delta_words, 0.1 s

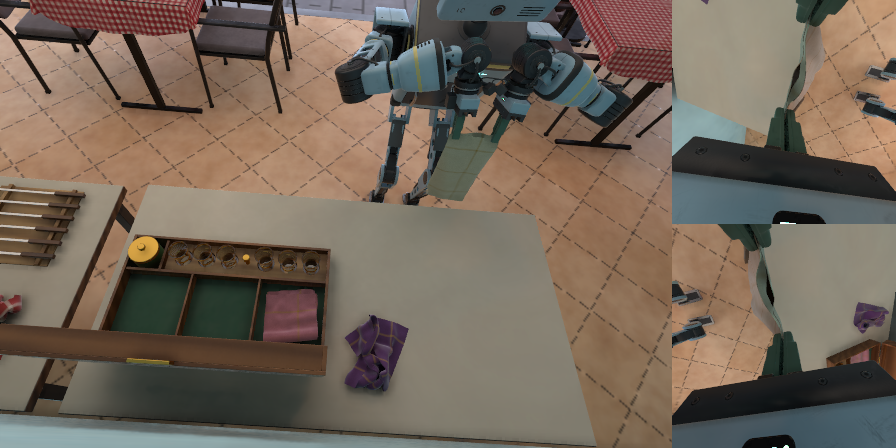R 384 716 722, 5 94 -34, -5 -34 -94, 2. L 498 716 716, -9 94 -33, 5 34 94, 2. Base. Camera 1022, 5 86 50, 100 -6 0

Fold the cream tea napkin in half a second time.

R close 2 L open 3
